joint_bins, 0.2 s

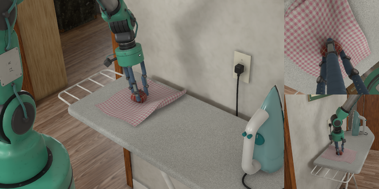R joints -16 5 52 87 -19 41 26, 620 107 909, 0 -22 -97, 8 -97 22, 41. Torso joints 151. Camera -362 -940 1845, 58 61 -55, 70 -71 -6

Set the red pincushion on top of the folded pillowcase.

128 128 128 128 128 128 128 146 128
